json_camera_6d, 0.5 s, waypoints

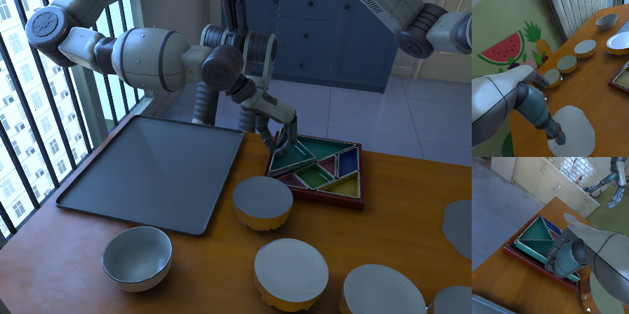R 104 -28 910, 7 80 59, 98 7 -21, 0, tips 22 49 152, 28 66 155, 7 65 154. L 517 -14 631, -2 79 61, 53 -51 67, 119, tips 21 13 152, 30 -130 154, 6 -130 154. Camera 596, 2 -79 -62
{"right": {"position": [0.104, -0.028, 0.910], "rotation": [0.206, -0.595, 0.777, 0.976, 0.067, -0.207], "gripper": 0.000, "thumb": [0.022, 0.049, 0.152], "index": [0.028, 0.066, 0.155], "middle": [0.007, 0.065, 0.154]}, "left": {"position": [0.517, -0.014, 0.631], "rotation": [-0.846, -0.340, 0.412, 0.534, -0.512, 0.673], "gripper": 0.119, "thumb": [0.021, 0.013, 0.152], "index": [0.030, -0.130, 0.154], "middle": [0.006, -0.130, 0.154]}}

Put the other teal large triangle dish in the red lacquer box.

{"right": {"position": [0.105, -0.026, 0.912], "rotation": [0.209, -0.594, 0.777, 0.975, 0.067, -0.211], "gripper": 0.000, "thumb": [0.024, 0.080, 0.138], "index": [0.028, 0.043, 0.144], "middle": [0.007, 0.055, 0.149]}, "left": {"position": [0.516, -0.014, 0.631], "rotation": [-0.845, -0.340, 0.412, 0.534, -0.512, 0.673], "gripper": 0.119, "thumb": [0.021, 0.013, 0.152], "index": [0.030, -0.130, 0.154], "middle": [0.006, -0.130, 0.154]}}
